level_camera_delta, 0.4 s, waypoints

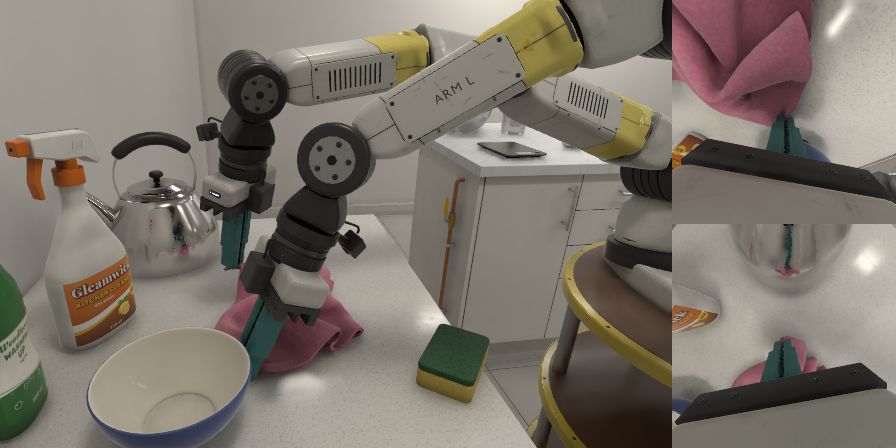R -150 306 605, -18 97 13, 43 -4 90, 4. L -96 350 414, -39 91 -13, 42 5 -90, 4. Camera 1278, 1 38 93, 100 -3 0

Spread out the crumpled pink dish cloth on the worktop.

R486529476502500502506 L500501500500500500501
